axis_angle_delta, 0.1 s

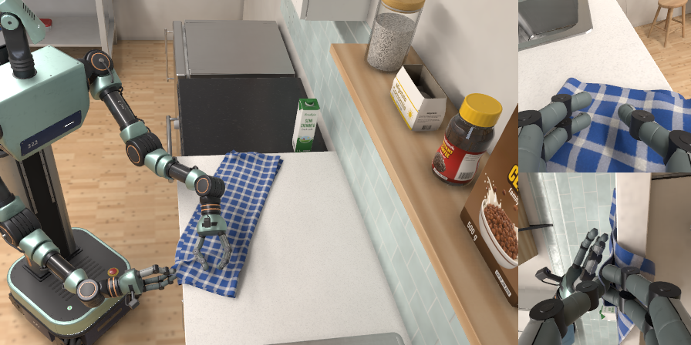R 689 -59 920, 62 76 17, 11 13 -99, 0, tips 0 -4 146, 12 6 147, -12 4 147. L 781 25 953, 58 -61 -55, -80 -56 -23, 26, tips 0 22 146, 12 -21 147, -12 -21 147. Camera 1348 -702 2194, -38 62 -68, 80 59 9

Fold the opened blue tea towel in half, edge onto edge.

right position: 0.2 -0.2 -0.3; gripper: 0.1; thumb: 0.0 1.9 -1.0; index: 0.0 -1.5 -0.7; middle: 0.0 -1.5 -0.8
left position: 0.0 0.0 0.0; gripper: 2.6; thumb: 0.0 0.0 0.0; index: 0.0 0.0 0.0; middle: 0.0 0.0 0.0
